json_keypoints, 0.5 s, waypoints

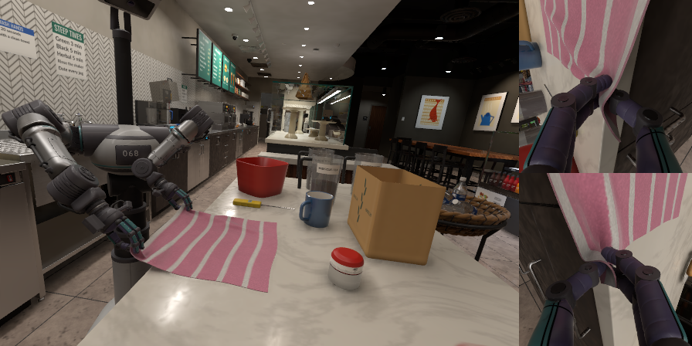R 523 -79 904, 52 52 -68, 48 49 73, 0, tips 0 -4 97, 8 3 98, -8 1 98. L 355 94 898, 62 52 -59, -41 -41 -81, 0, tips 0 2 97, 8 -1 97, -8 -3 98. Camera 1007 -164 1176, -76 61 -22, 61 79 8
{"right": {"points": [461.2, -141.3, 985.5, 518.3, -84.0, 896.3, 527.9, -74.3, 911.0], "thumb": [0.0, -4.1, 97.2], "index": [7.6, 2.5, 98.3], "middle": [-7.6, 1.1, 98.1]}, "left": {"points": [280.9, 30.7, 968.4, 351.1, 89.4, 890.1, 359.4, 97.7, 906.3], "thumb": [0.0, 1.8, 96.6], "index": [7.6, -0.7, 97.2], "middle": [-7.6, -2.7, 98.0]}}

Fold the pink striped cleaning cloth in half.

{"right": {"points": [433.2, -140.5, 1030.5, 488.4, -85.2, 938.9, 498.3, -75.2, 953.1], "thumb": [0.0, 15.7, 84.8], "index": [7.6, -14.7, 88.7], "middle": [-7.6, -15.6, 88.5]}, "left": {"points": [267.3, 45.8, 1039.8, 317.7, 85.3, 937.8, 329.1, 96.5, 949.8], "thumb": [0.0, -16.1, 84.7], "index": [7.6, 13.1, 89.4], "middle": [-7.6, 13.5, 89.6]}}
